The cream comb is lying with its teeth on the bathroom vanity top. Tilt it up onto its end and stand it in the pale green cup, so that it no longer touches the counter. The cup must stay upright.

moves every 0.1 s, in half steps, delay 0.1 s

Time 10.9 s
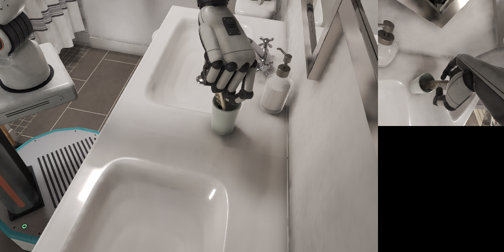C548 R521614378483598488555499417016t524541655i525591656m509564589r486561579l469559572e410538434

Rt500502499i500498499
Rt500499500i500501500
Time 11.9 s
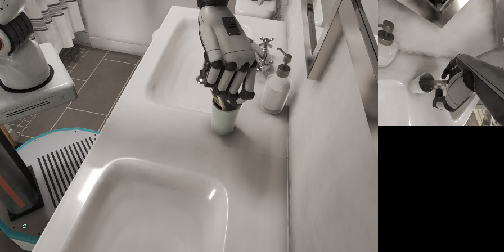C548 R521614377483598488555499417022t524536655i524597657m509561602r486558589l470555580e410538434

R501488502t498494504i498507504r500500503l501500503
R502470503t499498502i500502500m500500501l501500502
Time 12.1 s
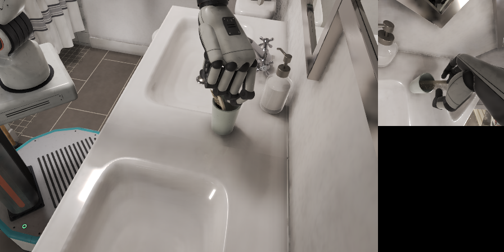C548 R521614378483598488555499417023t524535655i524598657m509562604r486558591l469556582e410538434

R504450507t498494505i498505505r500499502l501499502
R503434510t499496505i499504505
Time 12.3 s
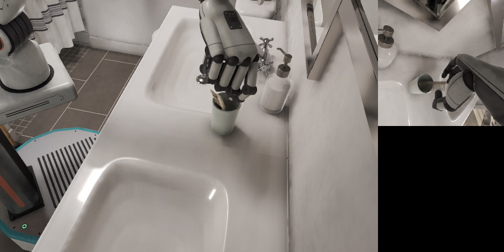C548 R522610378483598488555499417027t523532658i523601658m509562605r486558592l470556584e410538434

R501420513t496493511i498510515r500499501
R496414516t499496509i499503507
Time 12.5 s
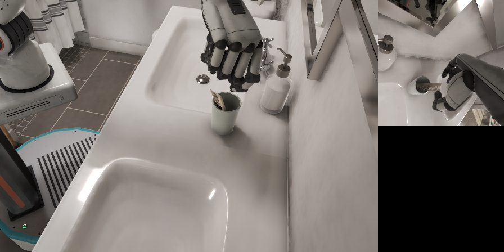C548 R522602379483598488555499417033t522528662i522605663m509562605r486557593l470555585e410538434

R492422517t498497508i500504509
R492438514t502493508i501503506
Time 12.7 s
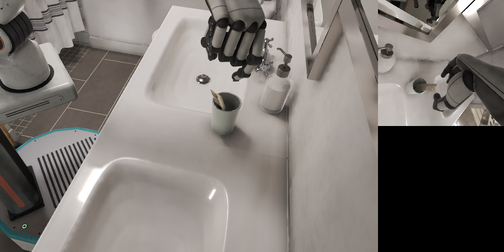C548 R522592381483598488555499417039t520525669i521609671m509562605r486557594l470555585e409538435

R495468508t499487507i500513507
R497492502t500485504i500515503
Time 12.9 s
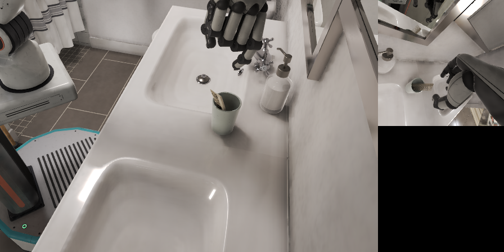C548 R521586382484598488555499417045t521521674i522613676m509562605r486557594l470555585e409538436

Rt500486501i500515501
Rt501491500
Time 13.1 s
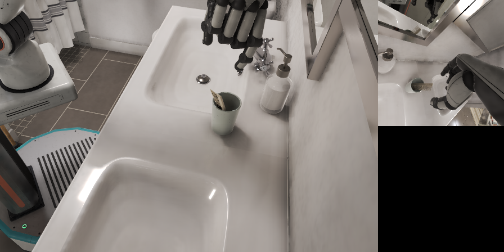C548 R521586382483598488555499417060t520511676i521623678m509562605r486557594l470555585e409538436

Rt503494500
Rt501498500
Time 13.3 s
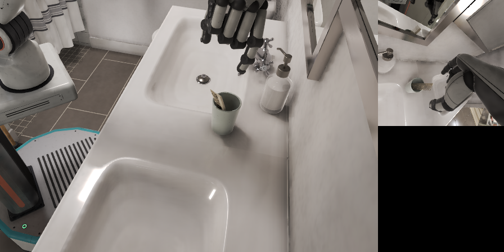C548 R521586382483598488555499417069t521505676i521629678m509562605r486557594l470555585e409538436

hold
hold
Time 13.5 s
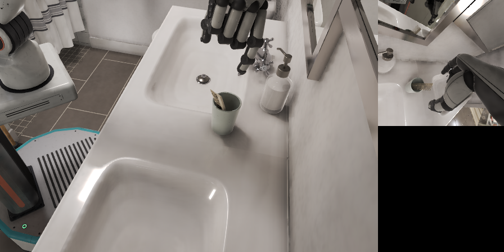C548 R521586382483598488555499417071t522503676i521629678m509562605r486557594l470555585e409538436

hold
hold
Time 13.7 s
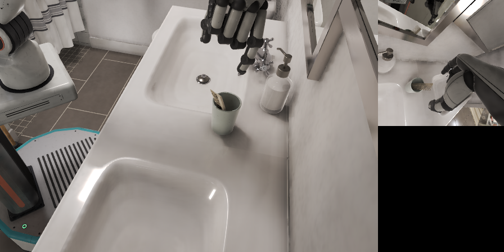C548 R521586382483598488555499417070t522504676i521629678m509562605r486557594l470555585e409538436

hold
hold
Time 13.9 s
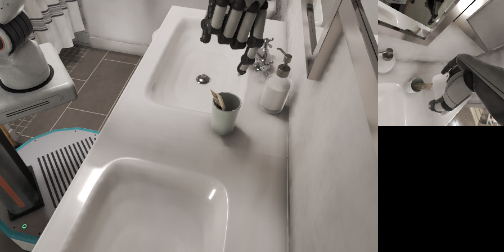C548 R521586382483598488555499417070t522504676i521629678m509562605r486557594l470555585e409538436

hold
hold
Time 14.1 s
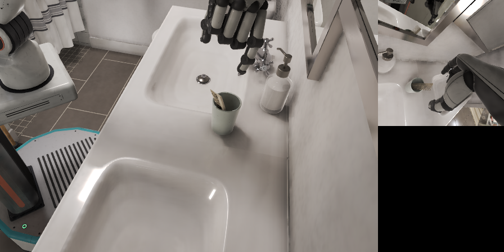C548 R521586382483598488555499417070t522504676i521629678m509562605r486557594l470555585e409538436

hold
hold
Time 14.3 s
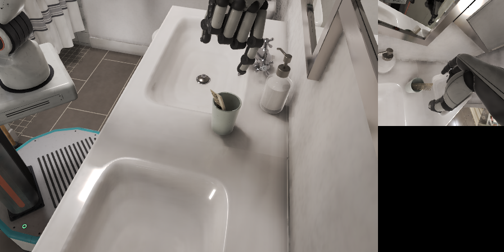C548 R521586382483598488555499417070t522504676i521629678m509562605r486557594l470555585e409538436

hold
hold
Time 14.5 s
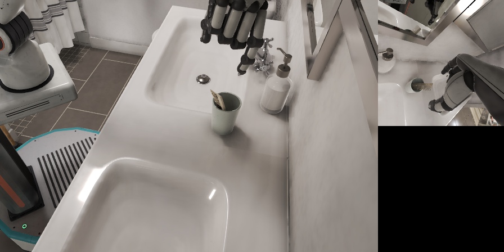C548 R521586382483598488555499417070t522504676i521629678m509562605r486557594l470555585e409538436

hold
hold
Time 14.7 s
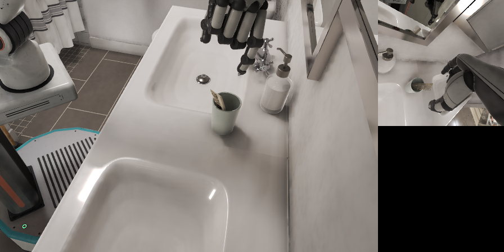C548 R521586382483598488555499417070t522504676i521629678m509562605r486557594l470555585e409538436

hold
hold
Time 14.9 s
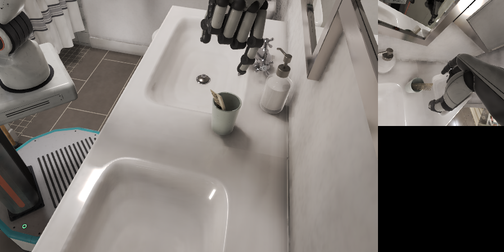C548 R521586382483598488555499417070t522504676i521629678m509562605r486557594l470555585e409538436

done
